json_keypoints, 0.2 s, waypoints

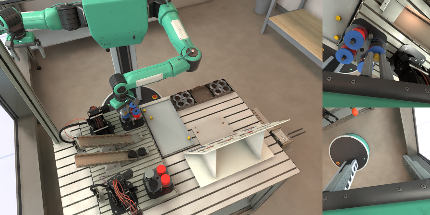R 294 -449 1169, -1 -1 -100, 0 -100 1, 110. L 561 -51 949, 0 0 -100, 56 -83 -1, 14. Base. Camera 1331 -14 1926, -61 12 -78, 21 98 -1
{"right": {"points": [295.7, -448.4, 1288.7, 294.5, -384.3, 1168.2, 294.5, -514.3, 1169.2]}, "left": {"points": [561.4, -51.1, 1069.3, 570.6, -64.7, 949.2, 551.4, -36.6, 949.4]}, "base": [0.0, 0.0, 0.000]}

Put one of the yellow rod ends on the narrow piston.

{"right": {"points": [296.0, -448.2, 1288.5, 294.6, -384.1, 1168.1, 294.7, -514.1, 1169.0]}, "left": {"points": [561.5, -50.5, 1066.4, 566.6, -58.3, 946.3, 555.3, -41.6, 946.4]}}
